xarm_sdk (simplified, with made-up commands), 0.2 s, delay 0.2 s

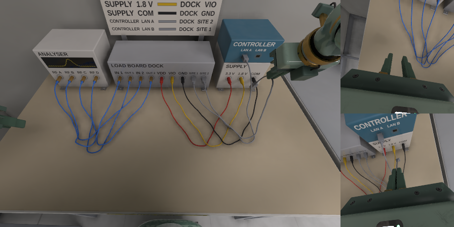R 500 -285 182, 50 0 -87, 1 -100 0, 1. L 371 404 130, 40 0 -92, 1 -100 0, 26. Base. Head 0 54. Camera 155 0 467, 59 0 -80, 0 -100 0
right.set_servo_cartesian([499.9, -285.4, 182.4, 180.0, -29.8, 0.3])
right.set_gripper_position(10)
left.set_servo_cartesian([371.3, 403.5, 130.0, -179.8, -23.5, 0.3])
left.set_gripper_position(199)
base.move(0.0, 0.0, 0.0)
head.move(0.0, 53.5)

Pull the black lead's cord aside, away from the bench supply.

right.set_servo_cartesian([498.3, -287.8, 181.9, 180.0, -29.8, 0.1])
right.set_gripper_position(0)
base.move(0.2, 0.0, 0.0)
head.move(0.0, 53.4)
